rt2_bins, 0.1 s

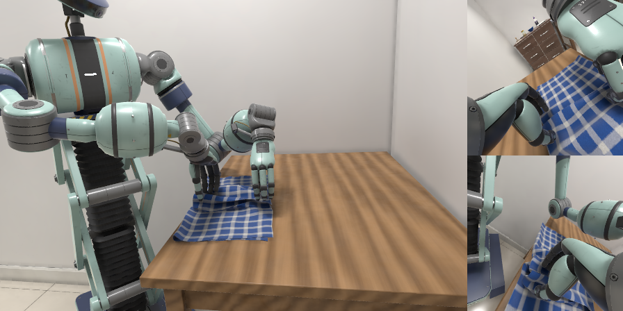R 408 180 804, 0 -1 -100, -68 73 0, 39, tips 15 20 125, 21 74 126, 4 74 125, -13 74 122. L 510 297 800, -1 0 -100, -78 62 1, 40, tips 15 -19 124, 21 -74 125, 4 -74 125, -12 -75 122. Camera 1162 -198 1117, -81 53 -25, 56 83 -8

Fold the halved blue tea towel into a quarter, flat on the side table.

0 132 129 133 128 128 115 150 128 128 128 128 128 128 128 128 128 128 128 128 123 131 132 127 128 128 150 128 128 128 128 128 128 128 128 128 128 128 128
